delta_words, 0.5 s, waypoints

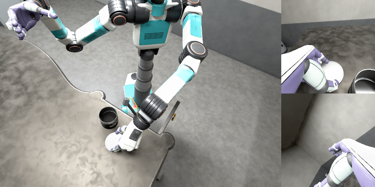R -302 272 433, 80 -7 -60, -60 -13 -79, 93, tips 15 -10 122, 21 103 119, 4 105 123, -13 105 119, -28 101 98. L -59 597 166, -52 84 14, 21 -3 98, 28, tips 16 -14 123, 15 -83 123, 7 -31 72, -8 -28 66, -17 -31 57. Camera 1630, 6 83 55, 100 -7 0

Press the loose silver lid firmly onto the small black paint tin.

R away 1 tipaway 0 L right 14 up 76 away 21 ccw 2 close 15t503463488i504537493m500499499r500500498l500500500
